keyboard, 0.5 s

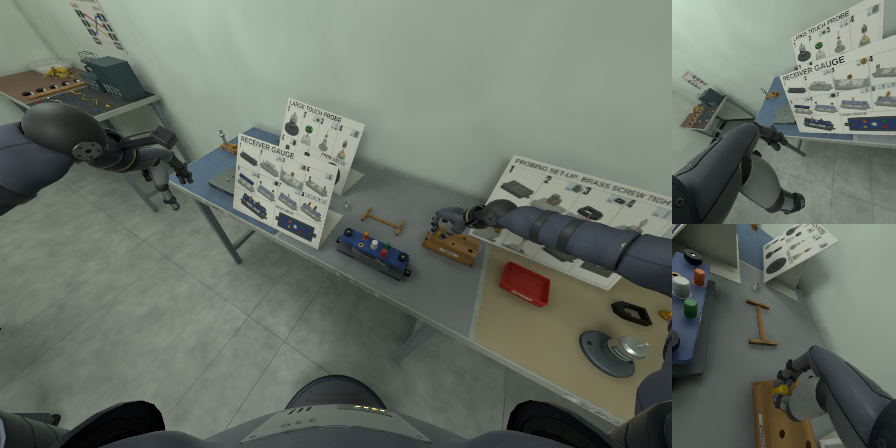R 347 598 461, 0 100 0, -40 0 92, 7, tips 15 36 124, 24 56 126, 6 60 125, -10 40 61, -21 40 55. L -360 346 391, 0 100 0, 17 0 -99, 73, tips 15 -3 125, 24 -91 126, 6 -91 126, -10 -40 66, -21 -39 59. Base. Head 0 50. Camera 679, 0 77 64, 100 0 0

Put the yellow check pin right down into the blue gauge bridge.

R> a1 r51 s1 q1 x7 ring 0 1 -4 little 0 1 -3
